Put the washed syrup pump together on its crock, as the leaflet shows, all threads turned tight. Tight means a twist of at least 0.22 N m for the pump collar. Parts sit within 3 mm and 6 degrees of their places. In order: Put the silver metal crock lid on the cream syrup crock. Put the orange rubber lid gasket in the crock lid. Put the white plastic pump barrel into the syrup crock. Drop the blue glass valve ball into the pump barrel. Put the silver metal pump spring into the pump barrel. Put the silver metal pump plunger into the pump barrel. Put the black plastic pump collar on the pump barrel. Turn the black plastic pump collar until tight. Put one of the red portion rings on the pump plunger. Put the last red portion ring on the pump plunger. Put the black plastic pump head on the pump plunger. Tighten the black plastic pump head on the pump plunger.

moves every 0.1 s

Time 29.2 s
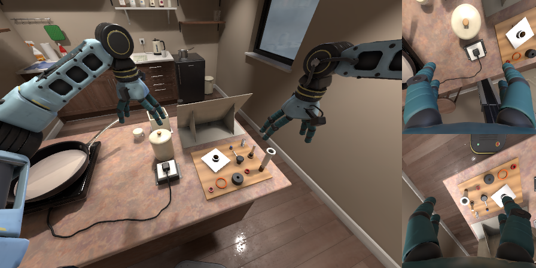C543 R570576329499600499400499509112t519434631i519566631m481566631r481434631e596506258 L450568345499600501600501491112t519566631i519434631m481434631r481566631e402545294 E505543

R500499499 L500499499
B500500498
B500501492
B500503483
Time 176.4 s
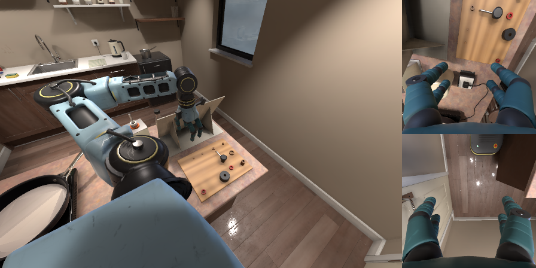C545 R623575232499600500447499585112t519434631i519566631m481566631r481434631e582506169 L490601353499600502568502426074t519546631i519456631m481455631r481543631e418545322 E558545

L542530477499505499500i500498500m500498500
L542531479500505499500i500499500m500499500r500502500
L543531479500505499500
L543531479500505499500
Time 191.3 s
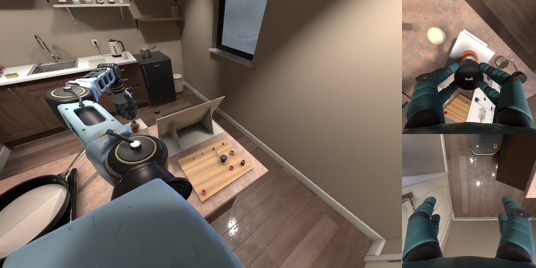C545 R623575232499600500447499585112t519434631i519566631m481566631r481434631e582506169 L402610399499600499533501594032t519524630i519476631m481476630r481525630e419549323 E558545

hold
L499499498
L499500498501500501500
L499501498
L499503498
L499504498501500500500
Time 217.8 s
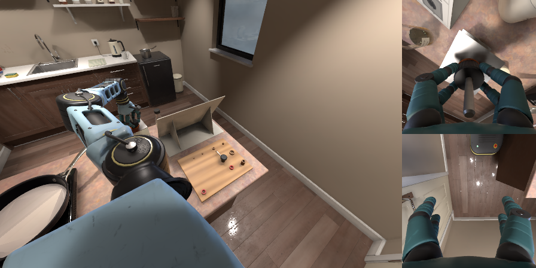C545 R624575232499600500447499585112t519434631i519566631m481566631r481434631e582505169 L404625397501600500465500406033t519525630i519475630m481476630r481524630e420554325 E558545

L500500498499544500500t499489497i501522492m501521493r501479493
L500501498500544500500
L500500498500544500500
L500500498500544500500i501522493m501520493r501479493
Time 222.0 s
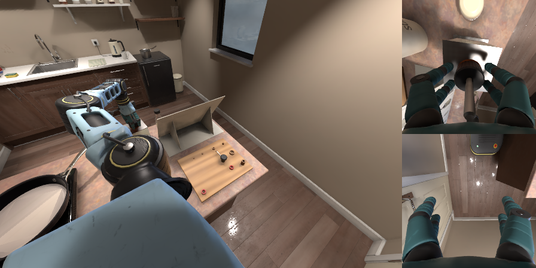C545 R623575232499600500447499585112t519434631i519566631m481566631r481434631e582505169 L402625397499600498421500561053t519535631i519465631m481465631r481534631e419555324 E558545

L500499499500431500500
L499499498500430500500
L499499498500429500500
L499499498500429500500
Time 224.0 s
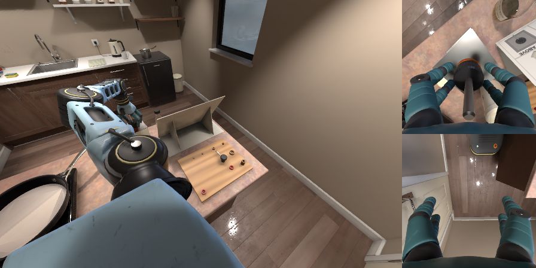C545 R623575232499600500447499585112t519434631i519566631m481566631r481434631e582505169 L403625400500600501600500508053t519534631i519465631m481466631r481534631e420551325 E558545

L500499498500435500500t500498499i500504499m500504499r500496499
L500499498500446500500t500492499i500513498m500513498r500487498
L500499498500461500500t500496499i500505499m500505499r500495499
L500499499500477500500t500490498i500514497m500514497r500486497
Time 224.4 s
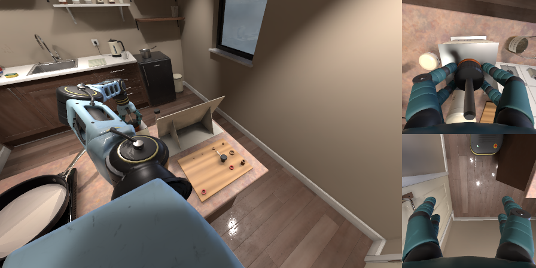C545 R623575232499600500447499585112t519434631i519566631m481566631r481434631e582505169 L402625399499600501575500566040t519529630i519473630m481473630r481527630e420550325 E558545

Lt500502501i500496501m500496501r500505501
Li500495501m500495501r500506501
L500498498t500499501i500504500m500504500r500496500
L500499498t500489498i500516496m500516496r500483496
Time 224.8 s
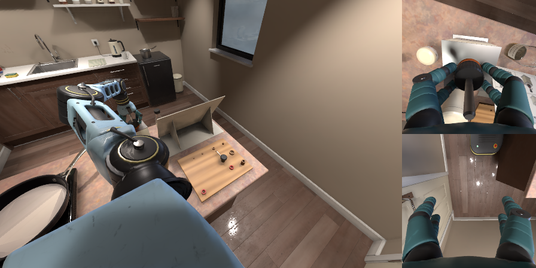C545 R623575232499600500447499585112t519434631i519566631m481566631r481434631e582505169 L402625399499600501569500573043t519530631i519471631m481471631r481530631e420550326 E558545

Lt500482495i500527492m500527492r500473492
Lt500499500i500501500m500501500r500499500
Lt500495499i500510498m500510498r500489498
Lt500488497i500520494m500519494r500480494
Lt500483495i500526491m500526491r500473491
Lr500474490
Lt499485495
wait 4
L500500498500504500500
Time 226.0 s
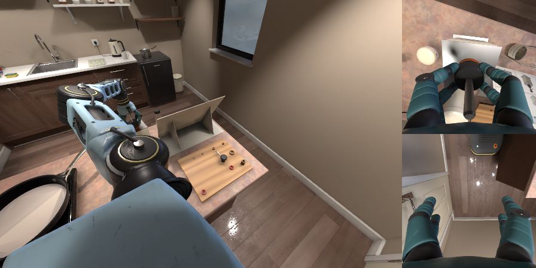C545 R623575232499600500447499585112t519434631i519566631m481566631r481434631e582505169 L402625399499600501569500573033t519524630i519475631m481476631r481524631e420550325 E558545

L500500498500512500500
L500500498501519500500
L500501498501523500500
L500500498500524500500
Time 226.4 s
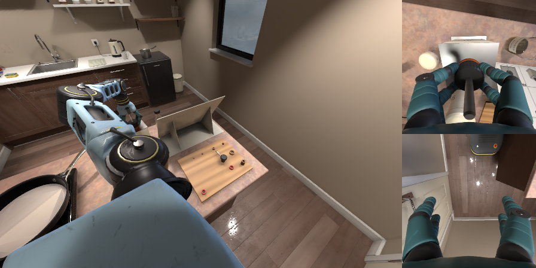C545 R623575232499600500447499585112t519434631i519566631m481566631r481434631e582505169 L402625399499600501579500561033t519524630i519475631m481476631r481524631e420550325 E558545

L500500499500525500500
L500500499500525500500
L500500499500526499500
L500500499500526499500
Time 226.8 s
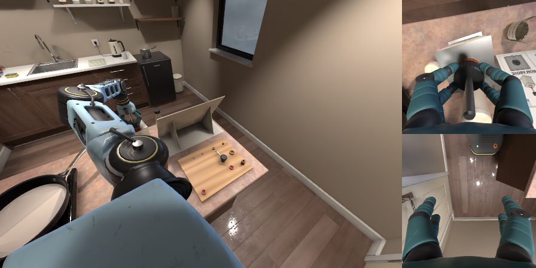C545 R623575232499600500447499585112t519434631i519566631m481566631r481434631e582505169 L403625400499600501593500537033t519524630i519475631m481476631r481524631e420550326 E558545

L500500499500526500500
L500500499501525500500
L500500499501525500500
L500500499501525499500
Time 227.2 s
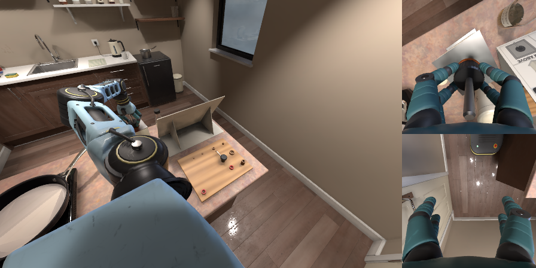C545 R623575232499600500447499585112t519434631i519566631m481566631r481434631e582505169 L403625400499600501600500510032t519524630i519475631m481476631r481524631e420551326 E558545

L500500499500526499500
L500500499500526500500
L500500499500526500500
L500500499500524500500
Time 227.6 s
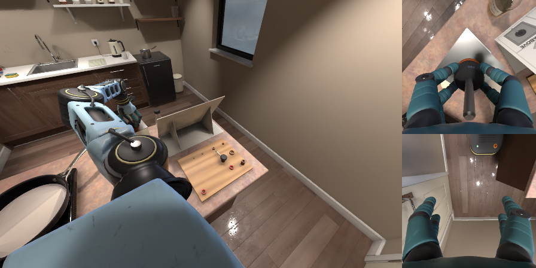C545 R623575232499600500447499585112t519434631i519566631m481566631r481434631e582505169 L404625400500600501598500482032t519524630i519475631m481476631r481524631e420551326 E558545

L500500498500521499500
L500500498500518499500
L500500498500517500500
L500500499500516500500
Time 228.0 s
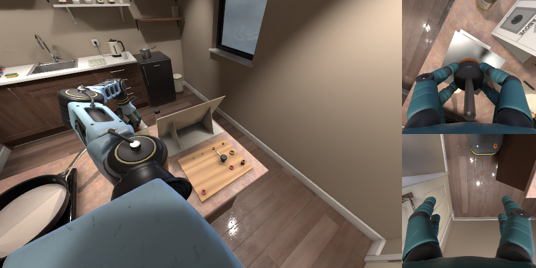C545 R623575232499600500447499585112t519434631i519566631m481566631r481434631e582505169 L404625399500600501592500461032t519524630i519475631m481476631r481524631e420552326 E558545

L500500499500516500500
L500500498500516499500
L500500498500516499500
L500500498500516499500
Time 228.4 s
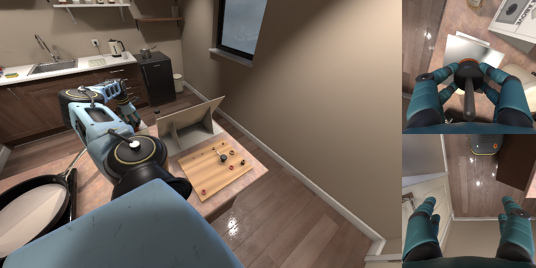C545 R623575232499600500447499585112t519434631i519566631m481566631r481434631e582505169 L404625399501600501584500445032t519524630i519475631m481476631r481524631e420552326 E558545

L500500498500516500500
L500500498500516500500
L500499498500516500500
L500500498500516499500
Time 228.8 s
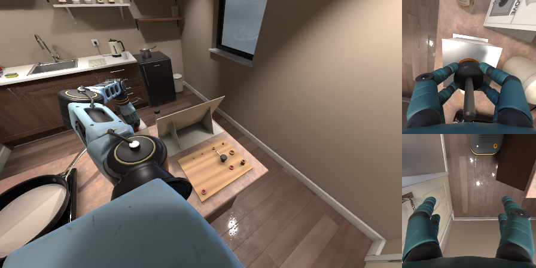C545 R623575232499600500447499585112t519434631i519566631m481566631r481434631e582505169 L404625399501600501574500433032t519524630i519475631m481476631r481524631e420552326 E558545

L500500499500516499500
L500500498500516500500
L500500498500516500500
L500500498500515500500
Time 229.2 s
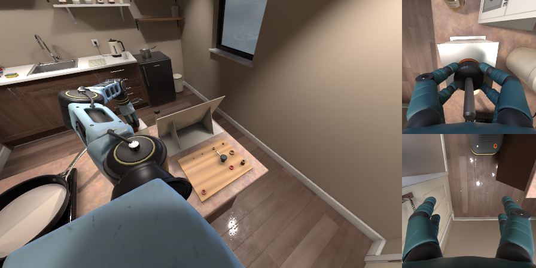C545 R623575232499600500447499585112t519434631i519566631m481566631r481434631e582505169 L405625399501600501560500420032t519524630i519475631m481476631r481524631e420552326 E558545

L500500498500515500500
L500500498500516500500
L500499498500516499500
L500500498500516499500
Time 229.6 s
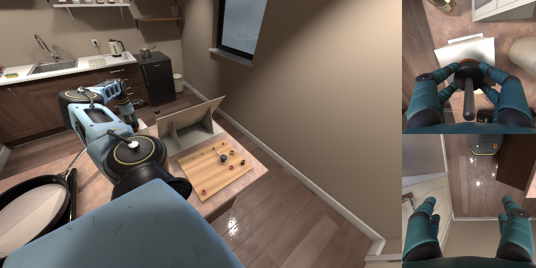C545 R623575232499600500447499585112t519434631i519566631m481566631r481434631e582505169 L405625398501600501545500411032t519524630i519475631m481476631r481524631e420552325 E558545

L500500498500516500500t499486496i501525490m501525490r501475490
L500500498500516500500
L500500498500516500500
L500500498500516500500
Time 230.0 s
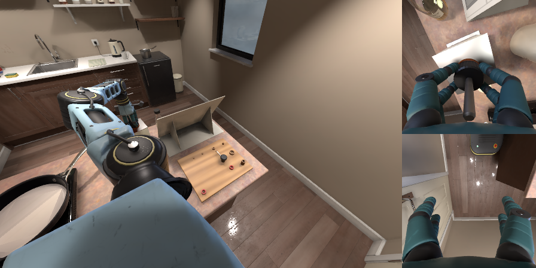C545 R623575232499600500447499585112t519434631i519566631m481566631r481434631e582505169 L405625398501600501529500404032t519524630i519475630m481476631r481524631e420553325 E558545

L500499498500515500500
L500500498500515500500
L500500498500516499500
L500500498500516499500
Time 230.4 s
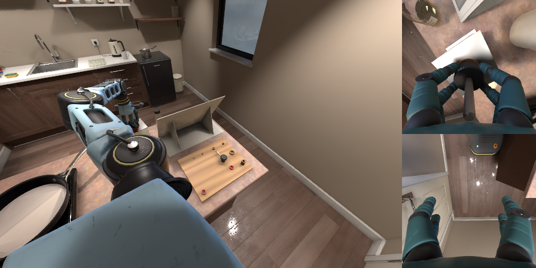C545 R623575232499600500447499585112t519434631i519566631m481566631r481434631e582505169 L405625398501600500512500401032t519524630i519475630m481476631r481524631e420553325 E558545

L500500498500516500500
L500500498500516500500
L500499498500516500500
L500500498500516500500
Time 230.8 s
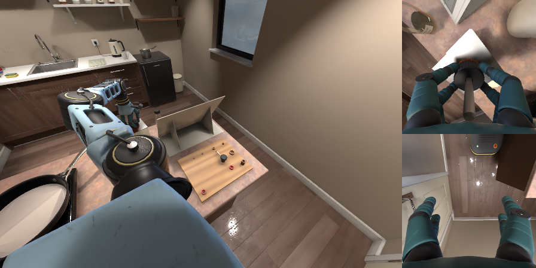C545 R623575232499600500447499585112t519434631i519566631m481566631r481434631e582505169 L405625397502600500495500400032t519524630i519475630m481476631r481524631e420553325 E558545

L500500498500516500500
L500500498500514500500
L500500498500511500500
L500499498500500500500
